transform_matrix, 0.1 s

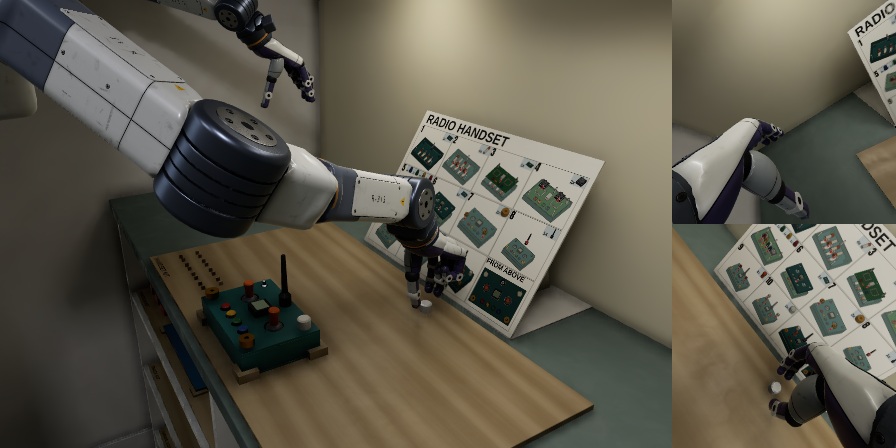R 599 -363 43, 0 0 -100, 97 25 0, 36, tips 15 21 124, 24 72 125, 6 72 125, -10 41 66, -22 39 59. L 664 167 268, 0 0 -100, -100 1 0, 96, tips 15 12 123, 21 -106 124, 4 -106 125, -13 -106 122, -28 -104 102. Base. Camera 21 -934 509, 53 75 -39, 82 -58 0
right matrix: -0.251 0.968 -0.004 0.599 0.968 0.251 -0.003 -0.363 -0.002 -0.005 -1.000 0.043; gripper: 0.036; thumb: 0.015 0.021 0.124; index: 0.024 0.072 0.125; middle: 0.006 0.072 0.125; ring: -0.010 0.041 0.066; little: -0.022 0.039 0.059
left matrix: -0.009 -1.000 0.003 0.664 -1.000 0.009 0.002 0.167 -0.002 -0.003 -1.000 0.268; gripper: 0.096; thumb: 0.015 0.012 0.123; index: 0.021 -0.106 0.124; middle: 0.004 -0.106 0.125; ring: -0.013 -0.106 0.122; little: -0.028 -0.104 0.102
base: 0.000 0.000 0.000

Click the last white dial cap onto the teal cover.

right matrix: -0.256 0.967 -0.001 0.600 0.967 0.256 0.000 -0.364 0.000 -0.001 -1.000 0.035; gripper: 0.028; thumb: 0.015 0.025 0.124; index: 0.024 0.067 0.125; middle: 0.006 0.067 0.125; ring: -0.010 0.041 0.065; little: -0.022 0.040 0.059
